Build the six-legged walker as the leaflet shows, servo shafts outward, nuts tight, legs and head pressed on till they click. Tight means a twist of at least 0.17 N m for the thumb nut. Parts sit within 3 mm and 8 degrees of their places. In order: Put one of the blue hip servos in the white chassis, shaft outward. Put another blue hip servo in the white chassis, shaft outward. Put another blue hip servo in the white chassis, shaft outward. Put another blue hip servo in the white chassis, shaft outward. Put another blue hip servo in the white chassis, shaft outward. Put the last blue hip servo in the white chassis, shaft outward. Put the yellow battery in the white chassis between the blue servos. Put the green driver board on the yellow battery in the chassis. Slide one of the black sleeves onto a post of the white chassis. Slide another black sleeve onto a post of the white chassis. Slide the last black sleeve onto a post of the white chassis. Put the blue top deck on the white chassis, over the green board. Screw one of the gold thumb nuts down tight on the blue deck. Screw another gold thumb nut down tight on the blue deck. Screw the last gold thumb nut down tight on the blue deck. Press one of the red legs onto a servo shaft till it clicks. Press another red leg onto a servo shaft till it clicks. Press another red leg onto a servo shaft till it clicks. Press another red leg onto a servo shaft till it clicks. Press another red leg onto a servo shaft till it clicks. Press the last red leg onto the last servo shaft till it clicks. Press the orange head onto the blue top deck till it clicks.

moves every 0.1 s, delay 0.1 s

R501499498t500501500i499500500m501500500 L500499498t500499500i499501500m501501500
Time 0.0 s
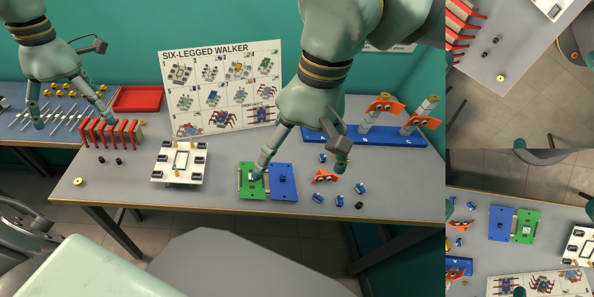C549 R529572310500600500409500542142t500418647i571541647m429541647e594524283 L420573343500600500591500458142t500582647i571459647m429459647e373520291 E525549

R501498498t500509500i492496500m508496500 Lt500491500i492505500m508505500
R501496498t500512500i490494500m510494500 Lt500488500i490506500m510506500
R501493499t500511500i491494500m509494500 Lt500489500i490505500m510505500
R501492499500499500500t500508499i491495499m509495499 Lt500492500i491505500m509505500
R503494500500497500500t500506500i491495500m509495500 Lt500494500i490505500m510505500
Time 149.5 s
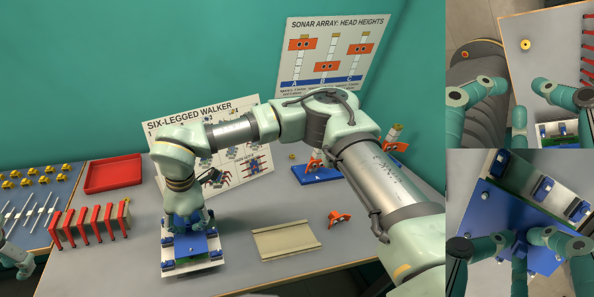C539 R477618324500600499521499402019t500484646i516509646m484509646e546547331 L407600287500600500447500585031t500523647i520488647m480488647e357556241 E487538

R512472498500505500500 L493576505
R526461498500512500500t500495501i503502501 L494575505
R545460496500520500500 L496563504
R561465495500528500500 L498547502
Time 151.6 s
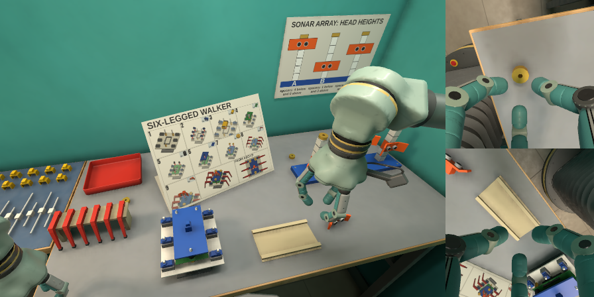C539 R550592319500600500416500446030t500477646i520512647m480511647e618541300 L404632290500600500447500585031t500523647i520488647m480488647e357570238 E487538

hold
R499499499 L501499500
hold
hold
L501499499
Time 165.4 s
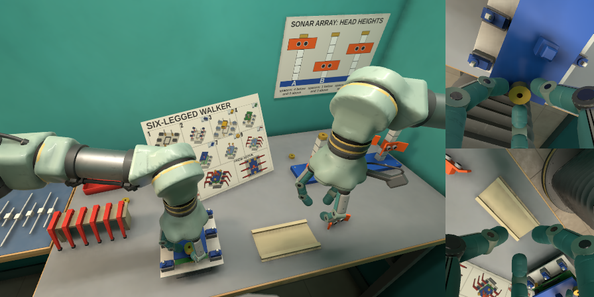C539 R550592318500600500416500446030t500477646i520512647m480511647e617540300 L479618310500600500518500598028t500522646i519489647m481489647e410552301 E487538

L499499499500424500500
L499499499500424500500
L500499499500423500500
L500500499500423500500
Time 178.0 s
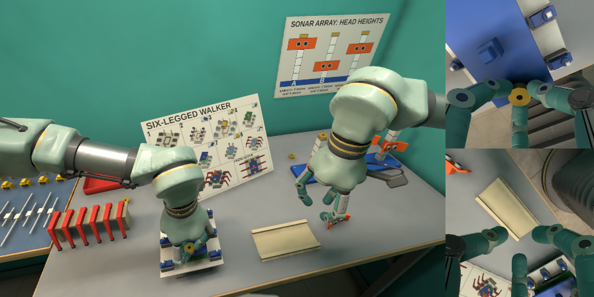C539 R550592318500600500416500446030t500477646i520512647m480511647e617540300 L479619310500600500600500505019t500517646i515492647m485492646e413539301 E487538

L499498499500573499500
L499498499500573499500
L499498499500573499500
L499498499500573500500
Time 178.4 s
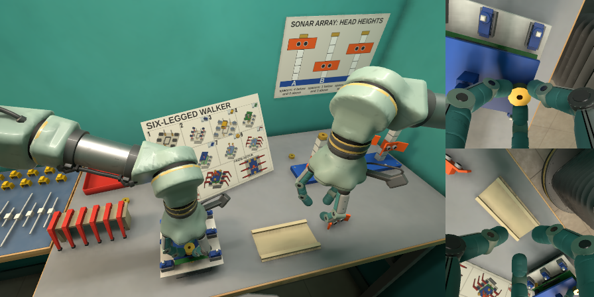C539 R550592318500600500416500446030t500477646i520512647m480511647e617540300 L479619310500600500571500430019t500518646i515492647m485492646e414534300 E487538

L499498498500573500500
L499498498500573500500
L499498498500572500500
L499498499500572500500
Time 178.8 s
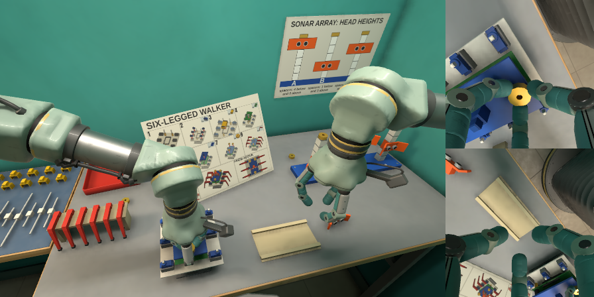C539 R550592318500600500416500446030t500477646i520512647m480511647e617540300 L479619310500600500497500400019t500517646i515492647m485492646e417529300 E487538

L499498499500558500500
L499498499500536500500
L500498498500516499500
hold
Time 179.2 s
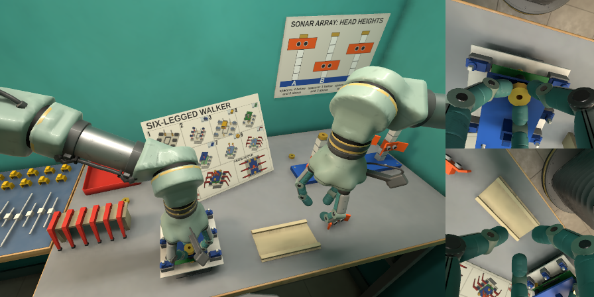C539 R550592318500600500416500446030t500477646i520512647m480511647e617540300 L479619310500600500441500419019t500517646i515492647m485492646e418527300 E487538

hold
hold
hold
Lm513504494
Lt500492497i490508495m511502496
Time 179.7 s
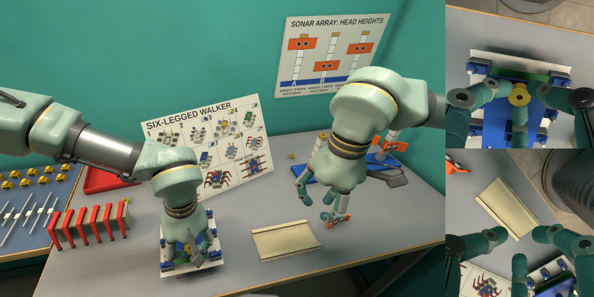C539 R550592318500600500416500446030t500477646i520512647m480511647e617540300 L479619310500600500439500421019t500517646i515492647m485492646e418527300 E487538

L500497498t500493497i491507495m510502496
Li490508494m511503495
Lt500491496i489508493m513504494
Li488509493m513505494
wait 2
Lt500494497i492506496m509503496
Lt500498499i497502499m503501499
Lt500501500i501500500m499500500
L500498498t500502500i502499500m498499500
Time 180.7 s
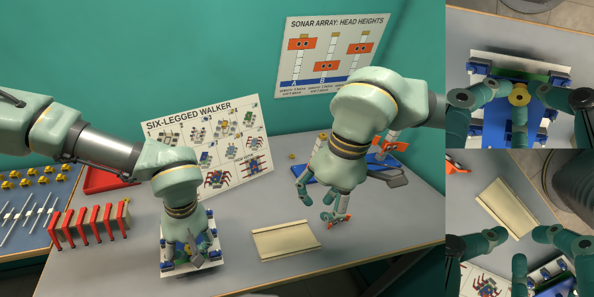C539 R550592318500600500416500446030t500477646i520512647m480511647e617540300 L479619310500600500439500421021t500518646i515491647m484491647e418527299 E487538

Lt500503500i503498500m498498500
hold
Lt500501500i502499500
hold
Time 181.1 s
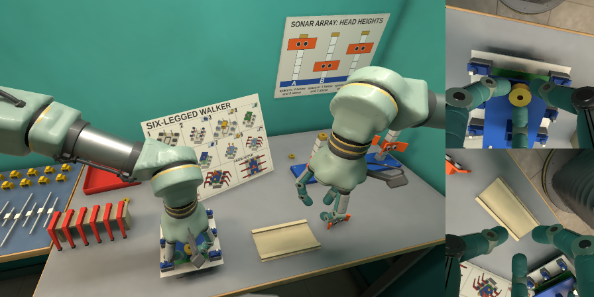C539 R550592318500600500416500446030t500477646i520512647m480511647e617540300 L479619310500600500439500421027t500521646i518490647m481489647e418527300 E487538

L499499499500497500500
L499498499500485500500
L499497499500470501500t500501500i501499500
L499497499500452501500m499500500
L499497499500439500500
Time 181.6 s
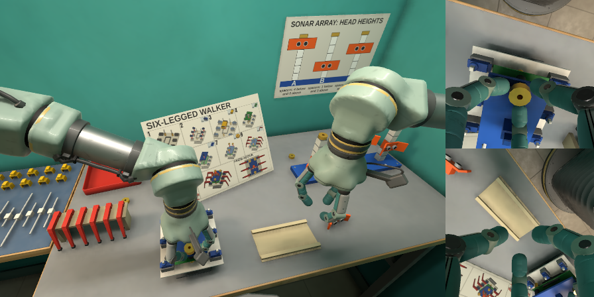C539 R550592318500600500416500446030t500477646i520512647m480511647e617540300 L479619310500600500456500410028t500522646i519489647m481489647e417528300 E487538

L499498498500431500500
L499498499501429500500
L500498498500428500500
L500499499500428500500e494517502
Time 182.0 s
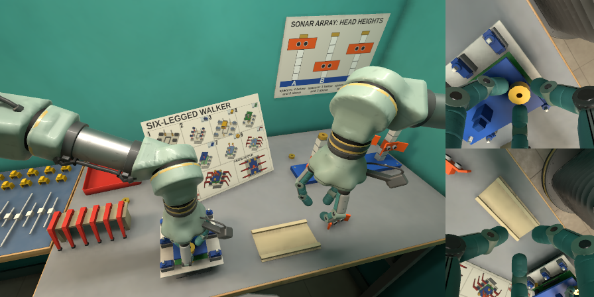C539 R550592318500600500416500446030t500477646i520512647m480511647e617540300 L479618310500600500529500404029t500522646i520489647m481489647e415531300 E487538

L500499499500427500500
L499499499500427500500
L499499499500427500500
L499499498500428500500
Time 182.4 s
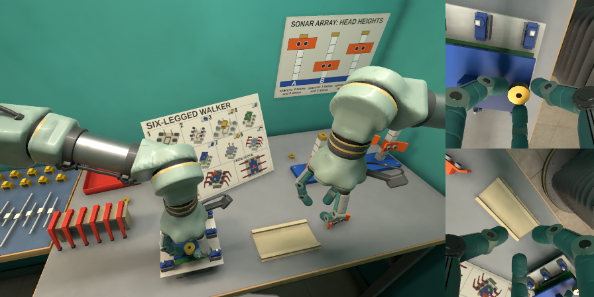C539 R550592318500600500416500446030t500477646i520512647m480511647e617540300 L479618310500600500590500457029t500522646i520489647m481489647e413536300 E487538

L499499498500428501500
L499499498500427501500
L499499499500427501500
L500499499500427500500
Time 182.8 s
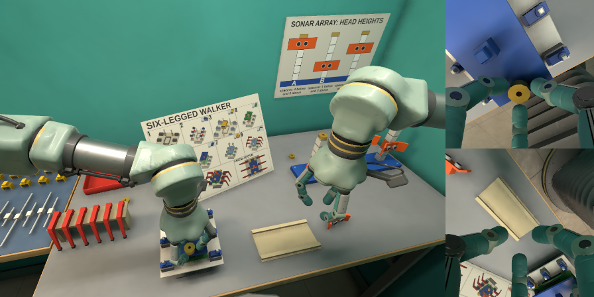C539 R550592318500600500416500446030t500477646i520512647m480511647e617540300 L479618310500600500593500536029t500522646i520489647m481489647e412542301 E487538

L499499499501428500500
L499499498500428500500
L499498499500428500500
L500499499500427500500
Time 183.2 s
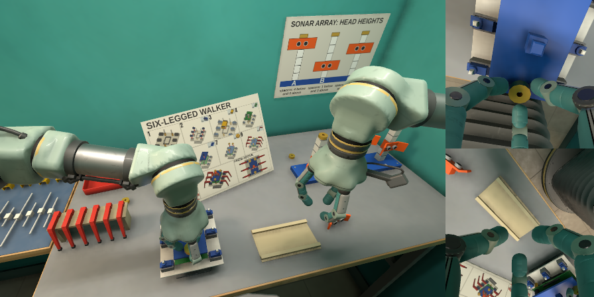C539 R550592318500600500416500446030t500477646i520512647m480511647e617540300 L479618310500600500537500593029t500522646i520489647m481489647e410548301 E487538

Re499500501 L500499499500427500500e499525500
L500499498500427500500
L499499498500427500500
L499499499500428500500
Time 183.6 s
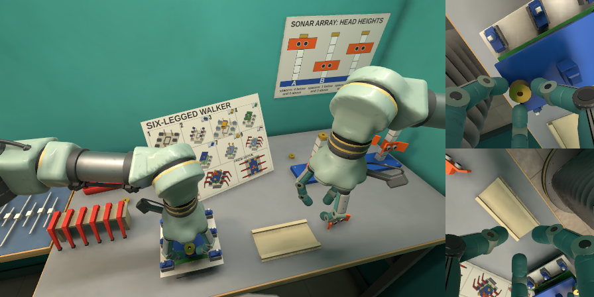C539 R550592318500600500416500446030t500477646i520512647m480511647e617540300 L479618310500600500457500590029t500522646i520489647m481489647e410556301 E487538

L499499499500428501500
L499500499500428500500
L500501499500427500500
L500501499500432500500
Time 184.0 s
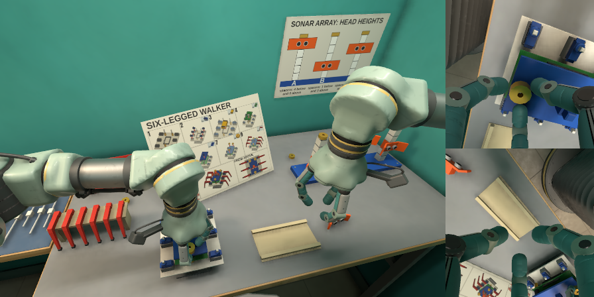C539 R550592318500600500416500446030t500477646i520512647m480511647e617540300 L479618310500600500405500530029t500522646i520489647m481489647e410564300 E487538

L499501499500452500500
hold
hold
hold
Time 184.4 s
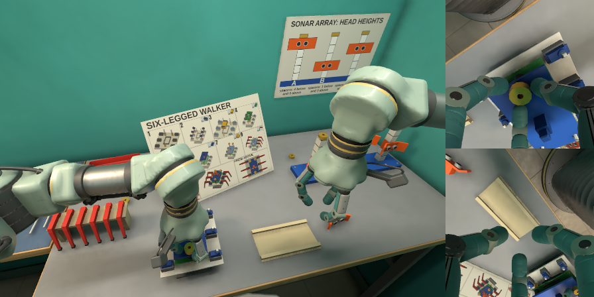C539 R550592318500600500416500446030t500477646i520512647m480511647e617540300 L479619310500600500402500479029t500522646i520489647m481489647e410568300 E487538

L500498498500500500500
hold
Li499501500m501501500
Lt500495500i495503500m505503500
L499499499
Lt500495500i495503499m505503499
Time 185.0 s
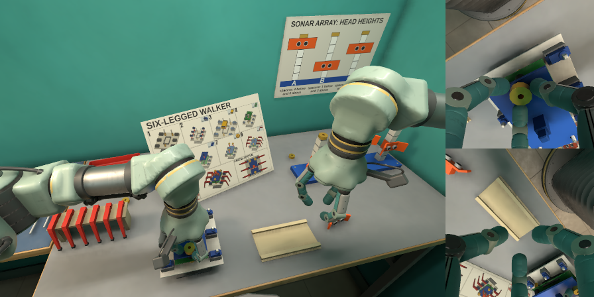C539 R550592318500600500416500446030t500477646i520512647m480511647e617540300 L479619310500600500402500478023t500520647i516491647m483491647e410568300 E487538

Lt500501500i495503500m501500500
Lt500498499i497501499m503502499
Lt500494497i493504496m508505496
Lt500490496i489506494m513507494
Lt500492497i491505495m511506495
L499499499500508500500m510506495
L499499499500522500500
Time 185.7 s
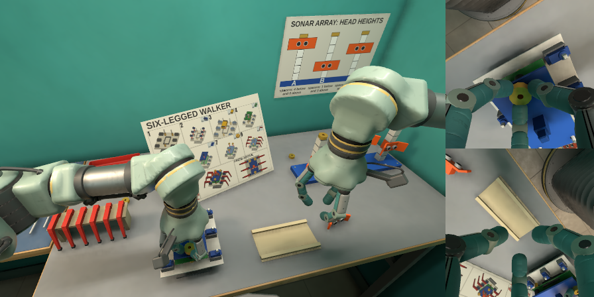C539 R550592318500600500416500446030t500477646i520512647m480511647e617540300 L479619310500600500402500478019t500518646i514492647m485491647e410568300 E487538

L499499499500540500500
L499499499500555500500
L499499498500565500500
L500499499500570500500
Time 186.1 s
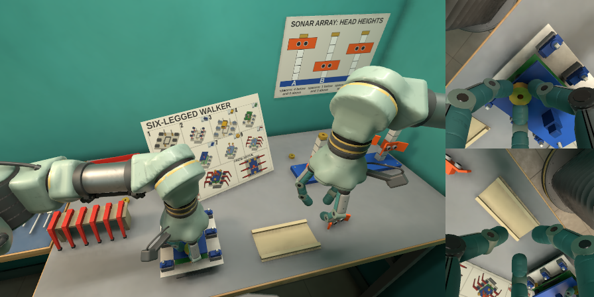C539 R550592318500600500416500446030t500477646i520512647m480511647e617540300 L479619310500600500403500523019t500519647i514492647m484492647e410562301 E487538

L500499499500572500500
L500499499500573499500t500491496i490507494m512506494
L500499499500573499500t500490496i489507494m513506494
L500499498500573499500t500489495i488508493m513507493
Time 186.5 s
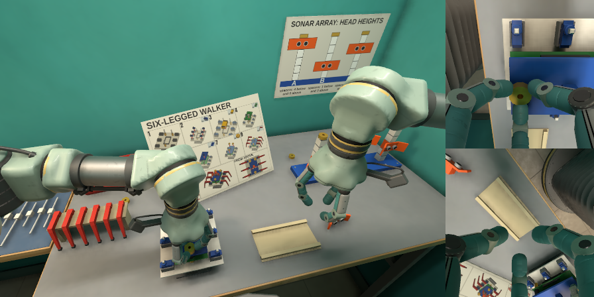C539 R550592318500600500416500446030t500477646i520512647m480511647e617540300 L479619310500600500450500586019t500519647i515492647m485492647e410554301 E487538

L500499498500573500500
L500499498500573500500
L500499498500573500500
L500499498500573499500
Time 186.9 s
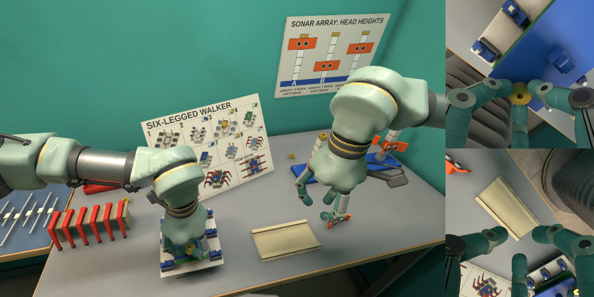C539 R550592318500600500416500446030t500477646i520512647m480511647e617540300 L479619310500600500529500596019t500518646i515492646m485492646e411547301 E487538

L499499498500573499500
L499499498500573499500
L500499498500573500500
L500499498500573500500
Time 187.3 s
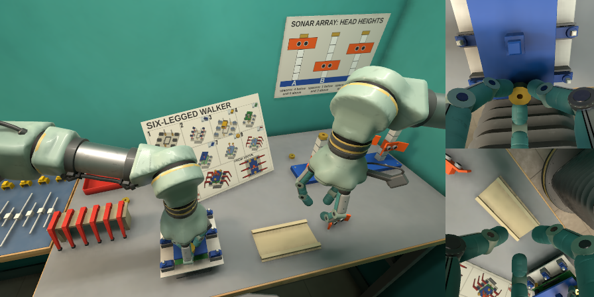C539 R550592318500600500416500446030t500477646i520512647m480511647e617540300 L479619310500600500590500543019t500518646i515492646m485491646e412540301 E487538

L500499498500573500500
L499499498500573500500
L500499498500573500500
L500499498500573500500
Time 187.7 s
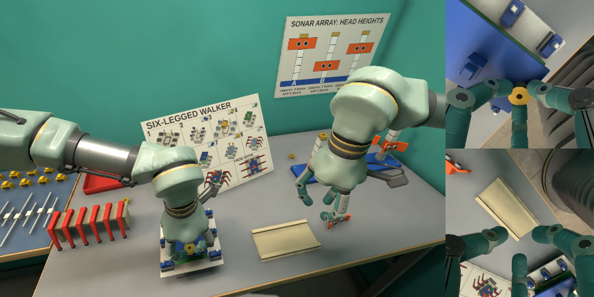C539 R550592318500600500416500446030t500477646i520512647m480511647e617540300 L479619310500600500593500463019t500518646i515492646m485491646e415535300 E487538

L500499498500572499500
L499499498500572499500
L499499498500573500500
L499499498500573500500
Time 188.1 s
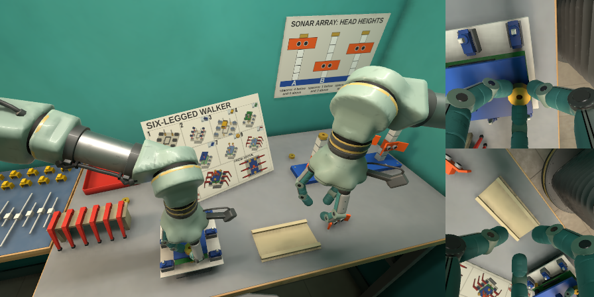C539 R550592318500600500416500446030t500477646i520512647m480511647e617540300 L479619310500600500536500407019t500517646i515491646m485491647e416530300 E487538

L500499498500573500500
L500499499500572500500
L499499499500559500500
L499499499500537500500
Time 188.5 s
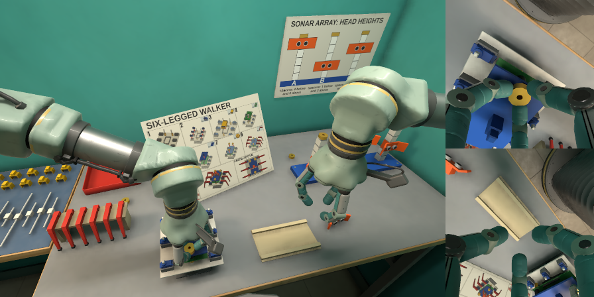C539 R550592318500600500416500446030t500477646i520512647m480511647e617540300 L479619310500600500457500410019t500517646i514492646m484491647e418527300 E487538

hold
hold
hold
hold
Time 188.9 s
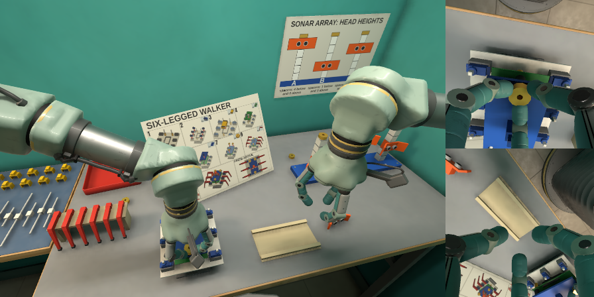C539 R550592318500600500416500446030t500477646i520512647m480511647e617540300 L479619310500600500438500422019t500518646i514492646m485491647e418526300 E487538

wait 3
L499500499
hold
Lt500494498i491505496m510506496
Lt500493497i491506495m510506495
Lt500492497i489507495m511507495
Lt500491496i488507494m513507494
Lt500493497i491505496m510505496
Lt500498499i497502499m503502499
Lt500501500i501500500m499500500
Lt500502500i502499500m498499500
Lt500503500i503498500m497498500
hold
hold
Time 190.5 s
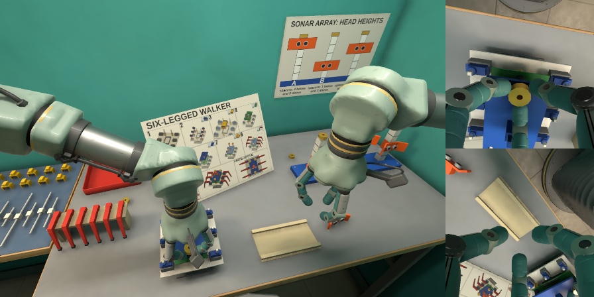C539 R550592318500600500416500446030t500477646i520512647m480511647e617540300 L479619310500600500438500422026t500521647i517490647m482490647e418527300 E487538

Li501499500
L499498499500497500500
L499498499500485500500
L499497499500470500500i501500500
L499497499500452500500
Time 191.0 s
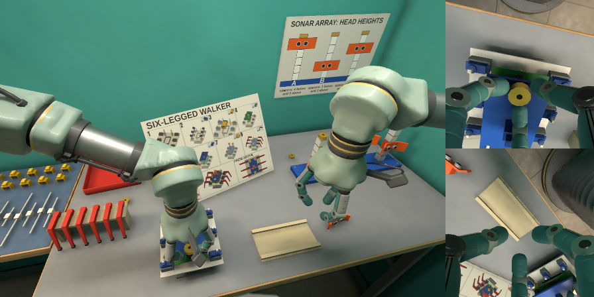C539 R550592318500600500416500446030t500477646i520512647m480511647e617540300 L479619310500600500449500414028t500522647i518489647m481489647e418527300 E487538

L499497499500439500500
L500497498500431500500
L500498498500428500500
L500498498500428500500
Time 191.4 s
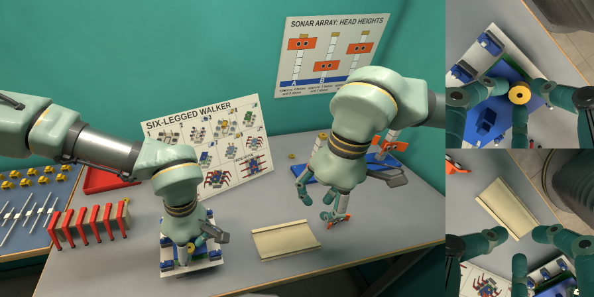C539 R550592318500600500416500446030t500477646i520512647m480511647e617540300 L479619310500600500518500402028t500522647i519489647m481489647e416530300 E487538

L499499498500427500500e493517502
L499499499500427500500
L499499499501427500500
L499499499501427500500
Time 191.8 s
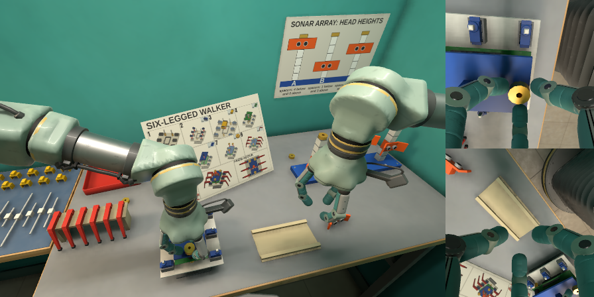C539 R550592318500600500416500446030t500477646i520512647m480511647e617540300 L479619310500600500585499447028t500522647i519489647m481489647e414535300 E487538

L499499498500428501500
L500499498500427500500
L499499499500427500500
L500499499500427500500
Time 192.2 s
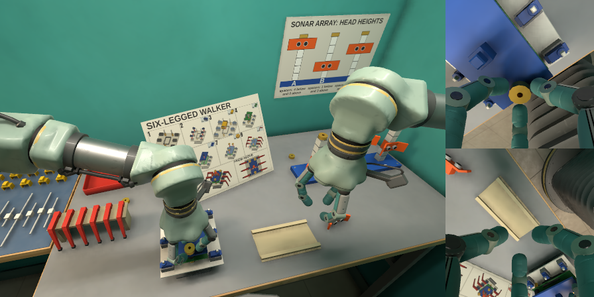C539 R550592318500600500416500446030t500477646i520512647m480511647e617540300 L479619310500600500597500526028t500522647i519489647m481489647e412540301 E487538

L499499499500428500500
L499499499500428500500
L499499499500427500500
L499499499500427500500
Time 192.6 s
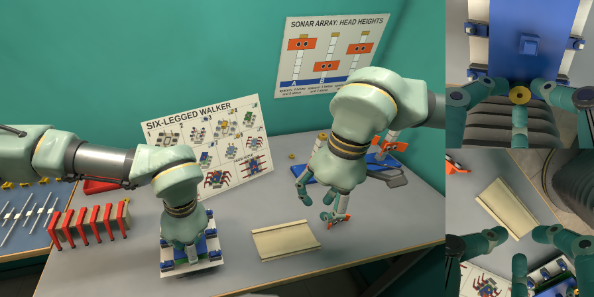C539 R550592318500600500416500446030t500477646i520512647m480511647e617540300 L479619310500600500547500588028t500522647i519489647m481489647e411546301 E487538

L500499499500427500500
L500499499500427501500
L500499498500427501500
L499499498500427500500
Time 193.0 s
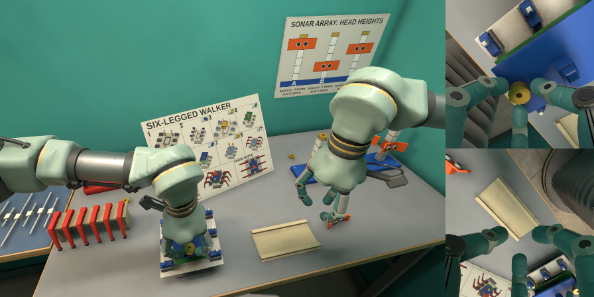C539 R550592318500600500416500446030t500477646i520512647m480511647e617540300 L479619310500600500467500594028t500522647i519489647m481489647e410553301 E487538

L499499499500428500500
L499499499500428500500
L499500499500428500500
L500501499500427500500
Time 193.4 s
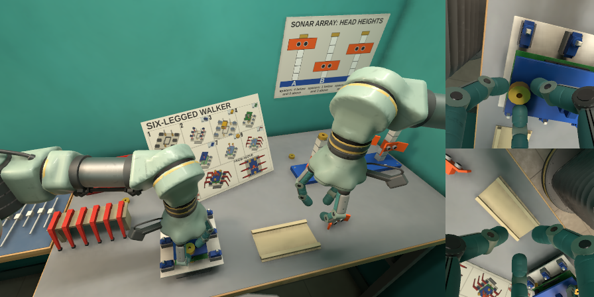C539 R550592318500600500416500446030t500477646i520512647m480511647e617540300 L479619310500600500408500540028t500522647i519489647m481489647e410560300 E487538

L500501499500432500500
L499501499500452500500
hold
hold
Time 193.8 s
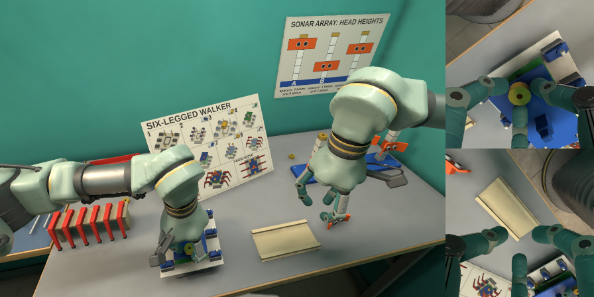C539 R550592318500600500416500446030t500477646i520512647m480511647e617540300 L479620310500600500402500480028t500522647i519489647m481489647e410567300 E487538

L499499498500498500500
hold
hold
Lt500499500i499501500m502501500
Lt500495500i495503500m505503500
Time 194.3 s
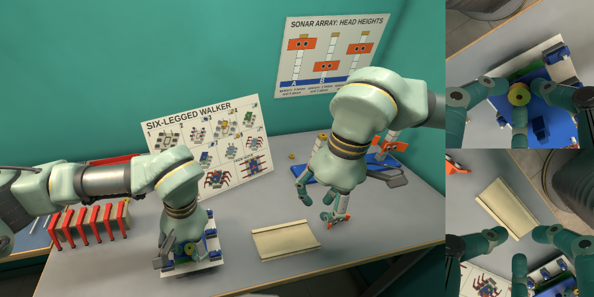C539 R550592318500600500416500446030t500477646i520512647m480511647e617540300 L479620310500600500402500478028t500522647i519489647m481489647e410567300 E487538

hold
Lt500495500i495503500m506503500
Lt500499499i497501498m503502498
Lt500492496i489506494m511506494
Lt500486493i481510489m519511488
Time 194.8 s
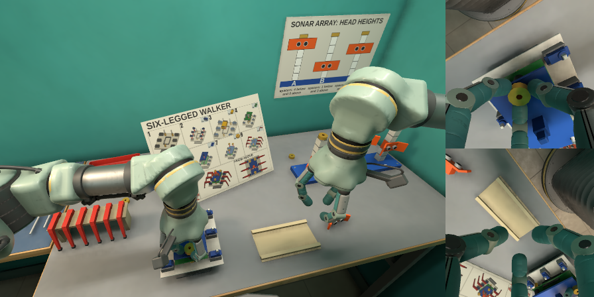C539 R550592318500600500416500446030t500477646i520512647m480511647e617540300 L479620310500600500402500478021t500519647i516491647m484491648e410567300 E487538

Lt500483491i478513486m522513485
Lm522512486
L500498499500509500500i479512487
L500498499500522500500i479511487
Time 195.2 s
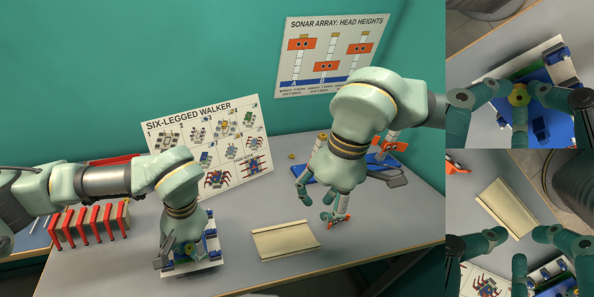C539 R550592318500600500416500446030t500477646i520512647m480511647e617540300 L479620310500600500402500480018t500517646i515492646m485492646e410567300 E487538

L500498499501540500500
L500498499501555500500e499483502
L500498499501566500500
L500498499500571500500
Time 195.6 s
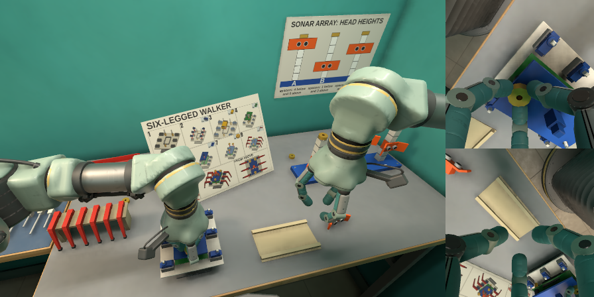C539 R550592318500600500416500446030t500477646i520512647m480511647e617540300 L479620310500600500405500533018t500517646i515492646m485492646e410562300 E487538

L500498499500573500500
L500498499500573500500
L500498498500573500500
L500498498500573500500
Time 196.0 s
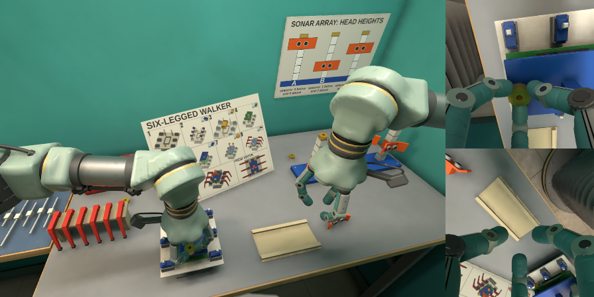C539 R550592318500600500416500446030t500477646i520512647m480511647e617540300 L479620310500600500460500592018t500517646i515492646m485492646e410554301 E487538

L500498498500573500500
L499498498500573500500
L499498498500573499500
L499498498500573499500
